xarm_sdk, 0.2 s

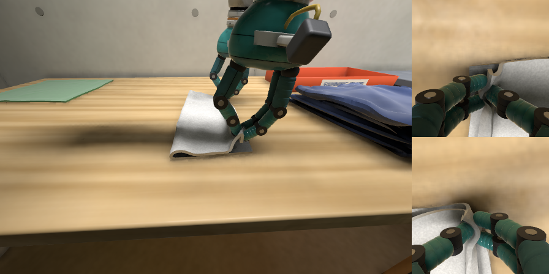R 622 -62 29, 5 9 -99, 0 -100 -9, 0, tips 0 -15 144, 12 1 146, -12 2 145. L 399 -61 37, 3 9 -100, -1 100 9, 0, tips 0 14 144, 12 0 146, -12 -1 145. Base. Head 0 32. Camera 188 0 152, 85 0 -53, 0 -100 0
right.set_servo_cartesian([622.3, -61.8, 29.1, -175.0, -3.0, -0.2])
right.set_gripper_position(0)
right.move_thumb(0.0, -14.9, 144.1)
right.move_index(11.5, 0.6, 145.9)
right.move_middle(-11.5, 1.6, 145.4)
left.set_servo_cartesian([398.7, -61.4, 37.2, 174.6, 1.8, -179.9])
left.set_gripper_position(0)
left.move_thumb(0.0, 13.5, 144.1)
left.move_index(11.5, -0.4, 146.1)
left.move_middle(-11.5, -1.0, 145.4)
base.move(0.0, 0.0, 0.0)
head.move(0.1, 32.0)

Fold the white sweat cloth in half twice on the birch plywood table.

right.set_servo_cartesian([622.5, -61.6, 29.0, -175.0, -3.0, -0.3])
right.set_gripper_position(28)
right.move_thumb(0.0, -18.4, 145.1)
right.move_index(11.5, 8.6, 145.4)
right.move_middle(-11.5, 10.6, 145.9)
left.set_servo_cartesian([399.0, -61.2, 37.3, 174.6, 1.8, -179.9])
left.move_thumb(0.0, -14.0, 128.2)
left.move_index(11.5, 22.2, 132.3)
left.move_middle(-11.5, 19.6, 133.1)
base.move(0.1, 0.2, 0.0)
